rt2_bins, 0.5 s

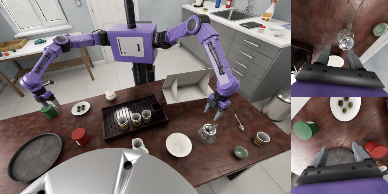R 616 -424 204, 0 0 -100, -12 99 0, 78. L 488 576 202, 10 -10 -99, 71 70 0, 56. Base. Camera 1025 382 834, -67 -23 -70, -25 96 -8

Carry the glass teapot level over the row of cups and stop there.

0 128 128 128 128 128 128 43 120 162 105 125 125 128 103 128 128 128
